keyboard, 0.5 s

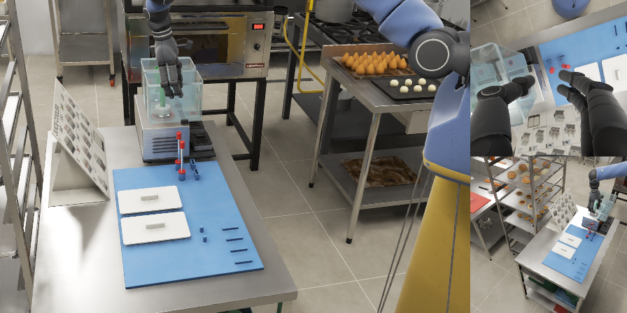R -151 676 1550, 22 97 6, -9 8 -99, 42, tips 0 -37 177, 15 27 178, -15 28 178. Base. Camera 1000, 3 51 86, 100 -6 0

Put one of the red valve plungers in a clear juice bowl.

> a1 f106 i1 e5 x18 thumb 0 7 -1 index 0 -3 -1 middle 0 -3 -1
